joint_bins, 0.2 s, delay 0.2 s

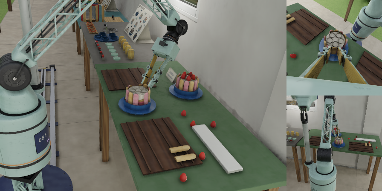R joints -37 41 93 -17 84 161, 596 308 114, -29 -57 -77, -89 45 0, 31. Torso joints 15. Base. Camera 837 -995 743, -17 86 -47, 97 23 7

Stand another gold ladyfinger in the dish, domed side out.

128 128 127 128 129 128 58 128 128 128 128
